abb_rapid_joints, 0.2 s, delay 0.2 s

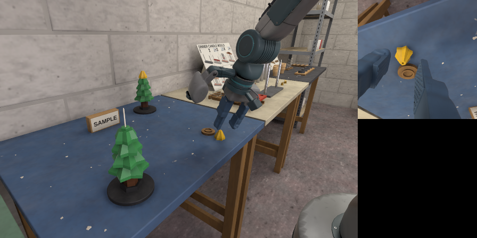R joints 5 3 137 9 18 10, 456 -26 866, 37 2 -93, 35 92 15, 40. Torso joints 30. Camera 66 435 1125, 73 -56 -38, -61 -79 1
MoveAbsJ [5.0,3.3,136.8,8.6,18.5,9.5], vmax, fine, tool0;
g_MoveTo 39.8;
Set_torso [30.2];

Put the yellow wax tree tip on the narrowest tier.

MoveAbsJ [5.7,7.0,135.7,11.0,16.1,6.3], vmax, fine, tool0;
